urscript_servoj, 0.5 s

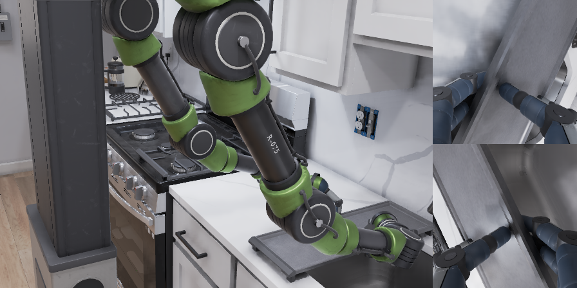R joints 2 23 46 96 -62 69, 677 -52 38, 35 62 -70, -35 -61 -71, 6, tips 0 -2 142, 12 20 147, -12 23 146. L joints 5 23 46 95 -65 69, 677 82 38, 35 -62 -70, 36 -60 71, 7, tips 0 2 142, 12 -20 147, -12 -24 145. Torso joints 806. Base. Camera -277 -866 725, 46 82 -34, 88 -48 3
servoj([0.0281, 0.4077, 0.7964, 1.6818, -1.0890, 1.1975]) # right
rq_move(242) # right
set_thumb([0.000, -0.002, 0.142]) # right
set_index([0.012, 0.020, 0.147]) # right
set_middle([-0.012, 0.023, 0.146]) # right
servoj([0.0858, 0.4067, 0.7983, 1.6608, -1.1333, 1.2033]) # left
rq_move(241) # left
set_thumb([0.000, 0.002, 0.142]) # left
set_index([0.012, -0.020, 0.147]) # left
set_middle([-0.012, -0.024, 0.145]) # left
set_torso([0.806])
set_base([0.000, 0.000, 0.0000])

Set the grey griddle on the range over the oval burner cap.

servoj([0.0322, 0.1696, 1.3195, 1.5220, -1.0817, 1.5088]) # right
rq_move(255) # right
set_thumb([0.000, 0.006, 0.138]) # right
set_index([0.012, 0.001, 0.139]) # right
set_middle([-0.012, 0.009, 0.142]) # right
servoj([0.0960, 0.1712, 1.3152, 1.5236, -1.1354, 1.5005]) # left
rq_move(255) # left
set_thumb([0.000, -0.007, 0.138]) # left
set_index([0.012, -0.001, 0.140]) # left
set_middle([-0.012, -0.010, 0.142]) # left
set_torso([0.807])
set_base([0.000, 0.000, -0.0001])
